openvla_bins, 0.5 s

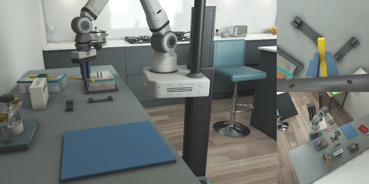R -232 -64 1036, 1 95 31, -49 28 -83, 13. Base. Camera 383, -2 -95 -32

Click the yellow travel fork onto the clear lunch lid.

136 104 199 129 195 149 0 128 128 128
